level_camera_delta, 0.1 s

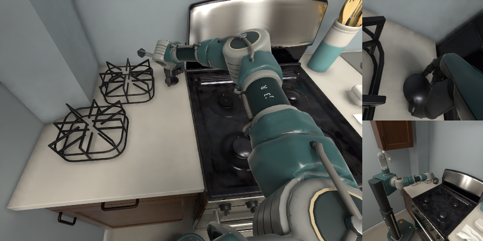R -45 540 671, 0 100 0, 29 0 96, 41, tips 15 8 124, 15 85 125, 6 44 73, -10 40 65, -21 39 58. Base. Head -31 52. Camera 554, 0 79 61, 100 0 0

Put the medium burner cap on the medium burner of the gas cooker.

R491502461499500500485t500506500i501493500m500500497r500500497l501500498 B500500500
